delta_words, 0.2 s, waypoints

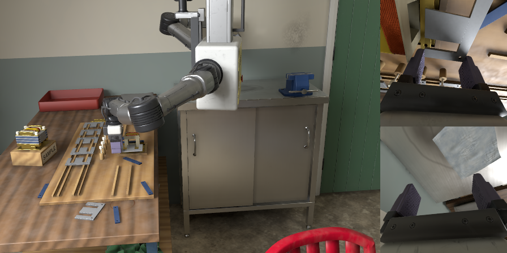R 177 420 2413, 0 100 0, -16 0 -99, 94. L -314 643 1529, 0 100 0, 8 0 -100, 63. Base. Camera 703, -1 35 94, 100 2 0

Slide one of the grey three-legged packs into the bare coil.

R right 0 L down 5 away 1 tipaway 0 close 10 B500500500
